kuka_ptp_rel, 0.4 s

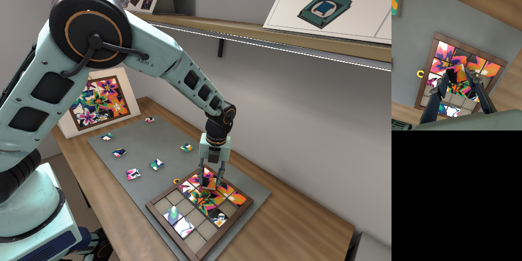R joints 41 38 28 100 -23 48 -41, 503 -178 77, 0 0 -100, 61 -79 0, 48. Torso joints 331. Base. Camera 127 -456 598, 59 58 -56, 73 -69 6

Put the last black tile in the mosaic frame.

PTP_REL {A1 11.69, A2 5.53, A3 8.17, A4 -5.33, A5 -7.94, A6 4.33, A7 -37.54}
GRIP(39.8)
